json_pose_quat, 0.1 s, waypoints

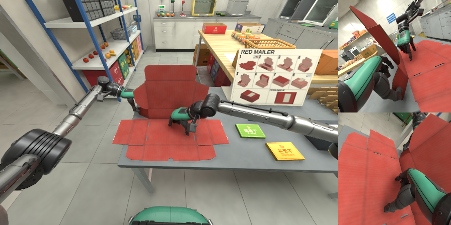R 487 -27 15, 1 1 -100, 51 86 1, 60, tips 14 -7 124, 14 93 127, 6 45 63, -10 43 56, -22 41 51. L 583 142 51, -14 -46 -88, -10 89 -45, 41, tips 15 -8 117, 15 -85 118, 6 -43 74, -10 -40 66, -21 -39 60. Base. Head 2 36. Camera 164 3 463, 69 2 -72, 3 -100 0
{"right": {"position": [0.487, -0.027, 0.015], "rotation": [0.002, 0.265, 0.964, 0.005], "gripper": 0.060, "thumb": [0.014, -0.007, 0.124], "index": [0.014, 0.093, 0.127], "middle": [0.006, 0.045, 0.063], "ring": [-0.010, 0.043, 0.056], "little": [-0.022, 0.041, 0.051]}, "left": {"position": [0.583, 0.142, 0.051], "rotation": [0.078, 0.030, -0.969, 0.234], "gripper": 0.041, "thumb": [0.015, -0.008, 0.117], "index": [0.015, -0.085, 0.118], "middle": [0.006, -0.043, 0.074], "ring": [-0.010, -0.040, 0.066], "little": [-0.021, -0.039, 0.060]}, "base": [0.000, 0.000, 0.000], "head": [0.028, 0.624]}

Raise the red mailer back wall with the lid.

{"right": {"position": [0.485, -0.033, -0.007], "rotation": [-0.001, 0.265, 0.964, -0.004], "gripper": 0.046, "thumb": [0.015, 0.009, 0.127], "index": [0.015, 0.085, 0.128], "middle": [0.006, 0.044, 0.063], "little": [-0.021, 0.041, 0.052]}, "left": {"position": [0.582, 0.162, 0.080], "rotation": [0.045, 0.087, -0.968, 0.232], "thumb": [0.014, -0.008, 0.117], "index": [0.014, -0.086, 0.118], "middle": [0.006, -0.044, 0.074], "ring": [-0.010, -0.040, 0.067]}, "base": [0.000, 0.000, -0.001], "head": [0.036, 0.623]}
